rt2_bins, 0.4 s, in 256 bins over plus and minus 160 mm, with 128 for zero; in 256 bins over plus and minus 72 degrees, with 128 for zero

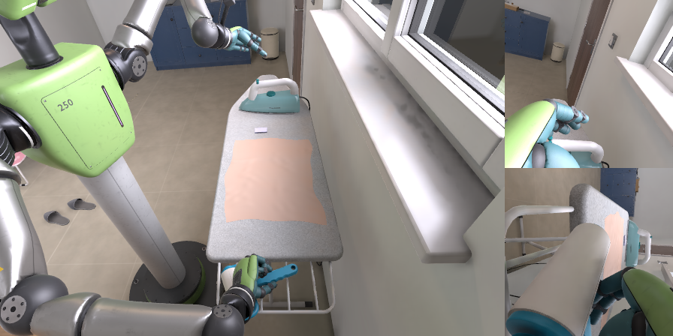R 648 -130 903, 50 52 -69, -72 69 0, 21, tips 16 28 124, 24 64 125, 6 63 125, -10 42 56, -22 42 51. L 415 461 1223, 69 45 -57, 52 -85 -3, 96, tips 15 12 123, 21 -106 124, 4 -106 125, -13 -107 122, -28 -104 102. Camera 770 -387 1547, -33 64 -69, 92 38 -8

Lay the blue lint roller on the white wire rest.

0 128 128 122 128 128 128 239 128 128 128 128 128 128 128 128 128 128 128 128 128 128 128 128 128 128 128 128 128 0 128 128 128 128 128 128 128 128 128 128 128 128 128 128 128
